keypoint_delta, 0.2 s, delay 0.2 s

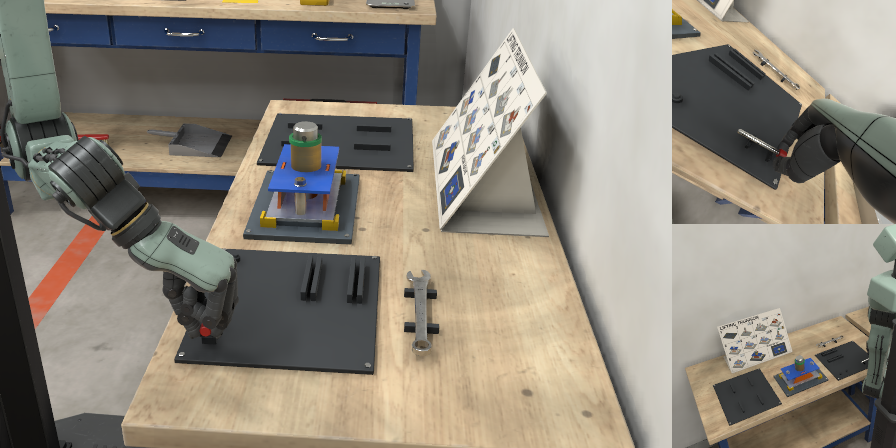R -169 617 850, 1 100 -2, 100 -1 -8, 1, tips 19 42 148, 22 70 150, 8 53 76, -13 51 68. Base. Camera 1512, 1 47 88, 100 -1 0

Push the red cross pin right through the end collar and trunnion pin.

R501492500504501499495501500t502516495i502485494m500500500r500500500 B500500500
